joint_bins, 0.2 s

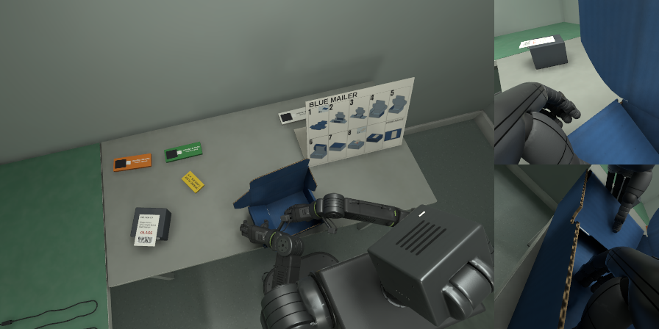R joints 12 26 -58 114 29 -59 -18, 324 22 814, 10 -1 -99, 24 97 1, 66, tips 12 0 104, 16 78 105, 4 78 105, -10 78 102, -23 78 91. L joints -25 11 -27 128 131 80 -68, 356 185 863, 55 -11 -83, -29 -96 -6, 64, tips 16 0 105, 17 -74 105, 3 -78 105, -10 -77 102, -23 -70 93. Torso joints 797. Base. Camera 128 258 1947, 39 -10 -92, -32 -95 -3

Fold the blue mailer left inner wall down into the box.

128 128 128 128 128 128 128 200 128 128 128 128 128 128 128 128 128 128 128 128 128 128 128 123 122 132 126 124 120 127 188 128 128 128 128 130 128 128 130 128 128 130 128 128 129 128 128 128 128 128
